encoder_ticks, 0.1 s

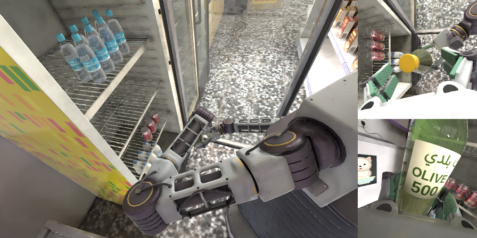R joints 20 -6 -46 54 114 -42 68, 493 274 837, 13 99 -8, 99 -13 0, 70. L joints 51 76 -75 132 45 -62 -147, 480 264 967, 45 -8 -89, -49 -86 -17, 108. Torso joints 455. Camera -35 524 1731, 62 -21 -75, -46 -88 -14
2274,1982,1528,2661,3346,1571,2822,70,2626,2912,1194,3551,2559,1344,373,108,455

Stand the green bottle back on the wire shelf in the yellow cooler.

2274,1983,1527,2663,3345,1572,2824,58,2565,2942,1173,3580,2370,1424,498,108,455
